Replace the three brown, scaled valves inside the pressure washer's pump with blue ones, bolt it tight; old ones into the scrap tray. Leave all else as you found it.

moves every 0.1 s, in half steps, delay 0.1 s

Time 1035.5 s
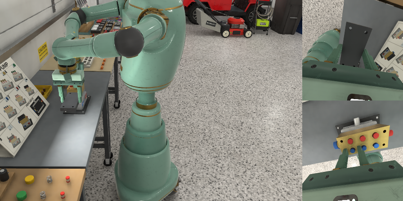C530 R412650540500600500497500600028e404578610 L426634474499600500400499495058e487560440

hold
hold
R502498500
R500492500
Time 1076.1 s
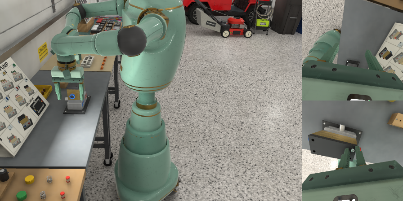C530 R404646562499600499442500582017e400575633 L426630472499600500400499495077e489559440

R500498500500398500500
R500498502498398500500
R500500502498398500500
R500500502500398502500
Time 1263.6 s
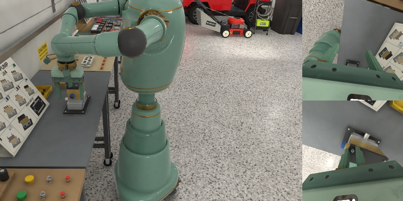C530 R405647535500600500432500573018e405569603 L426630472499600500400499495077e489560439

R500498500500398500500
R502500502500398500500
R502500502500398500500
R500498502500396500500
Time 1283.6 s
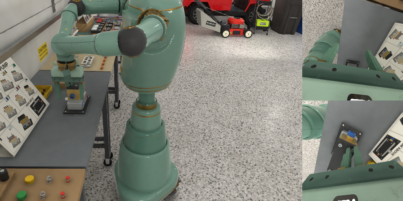C530 R405647535501600500420500440009e406564601 L426630472499600500400499495077e489559439

R500500500500580500500
R500498500500580500500
R500498500500576500500
R500498500498556500500
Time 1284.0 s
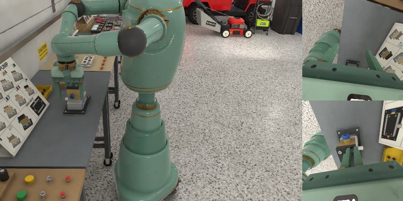C530 R405647535500600500400500497009e406566602 L427630472499600500400499495077e489559439

R500500500498536500500
R502500502500528500500
R500500502500490500500
hold
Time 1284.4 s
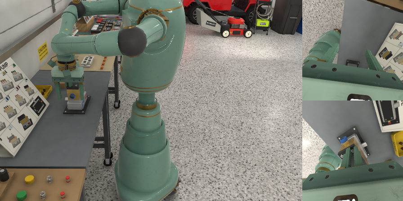C530 R405647534500600499405500530009e405567603 L427630472499600500400499495077e489559439

hold
hold
hold
R500498502500500500512
hold
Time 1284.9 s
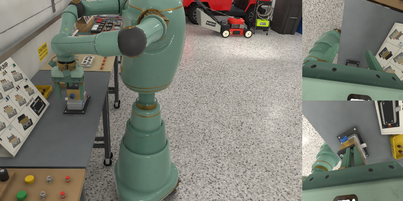C530 R405647534500600499402500521009e405566603 L426630472499600500400499495077e489559439

hold
R502500500
R502494500
R500482500
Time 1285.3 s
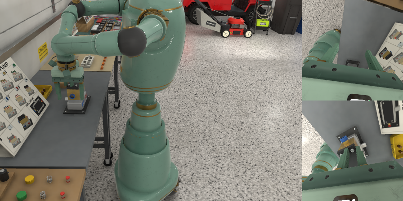C530 R405647535500600499402501521021e405566603 L426630472499600500400499495077e489559439

R498470509500502500500
R494464523500508500500
R488468545500516500540
R478480569500524500540
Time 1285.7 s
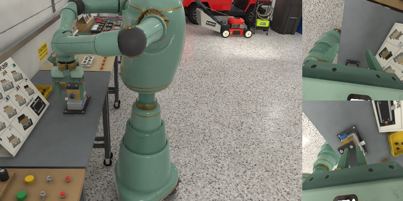C530 R404641537500600499403500524021e404563606 L426630472499600500400499495077e489559439

R475492584502530500540
R474498586502532500540
R475500584500530500540
R477498584500530500518
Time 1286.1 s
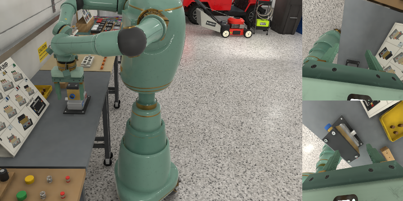C530 R399638553500600499410500543092e400559622 L426630472499600500400499495077e489559439

R477496584502530500500
R475498584502530500500
R476500586502530500500
R478500588502530500500
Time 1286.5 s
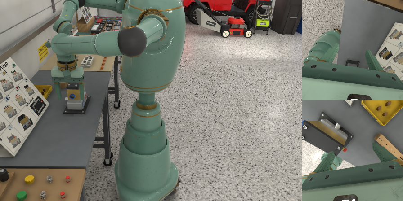C530 R394638572499600499422500563110e400558640 L426630472499600500400499495077e489559439

R478498588502530500500
R474498588500530500500
R472498587500530500500
R473500584502528500500
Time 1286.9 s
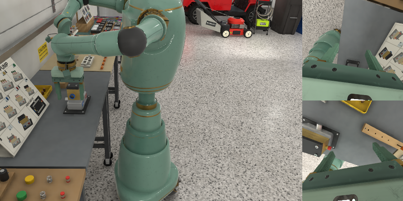C530 R388638591499600499439500579110e404558658 L426630472499600500400499495077e489559439

R475504582502528500500
R475508582502528500500
R475512584500526500500
R478512586500526500500
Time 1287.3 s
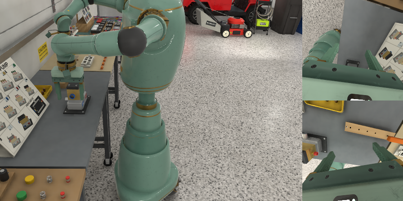C530 R382639610499600500458500591110e410559672 L426630472499600500400499495077e489559439

R478512586502526500500
R475510584502526500500
R477508582500526502500
R477508582500526502500
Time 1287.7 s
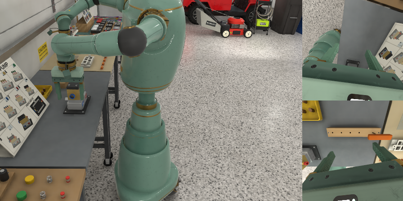C530 R377642628500600500477500597110e418561683 L426630472499600500400499495077e489559439

R478514577502524500500
R480524569502520500500
R485530552500512500500e510506510
R493530528
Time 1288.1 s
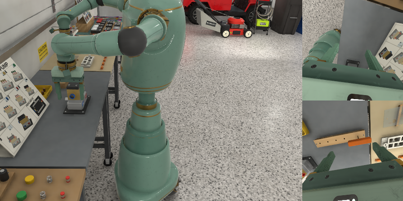C530 R372645645499600500494500600110e423564689 L426630472499600500400499495077e489559439

R498520513500502502500
R501508504
hold
hold
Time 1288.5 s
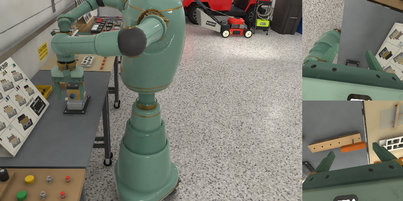C530 R371650649499600500497500600110e424565689 L426630472499600500400499495077e489560439

R500500500
hold
R502504500
R502508500
R500510500
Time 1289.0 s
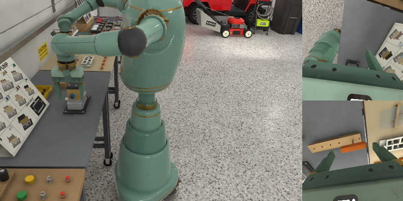C530 R371651649499600500497500600110e424565689 L426630472499600500400499495077e489560439

R500510500
R500510502
R500510502
R502510502
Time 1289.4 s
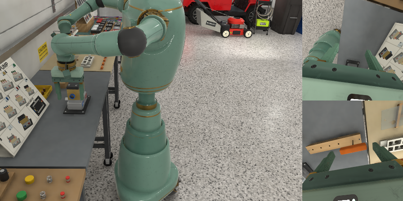C530 R371653650499600500497500600110e423566689 L426630472499600500400499495077e489560439

R502510500
R500510500
R500510500
R502510502
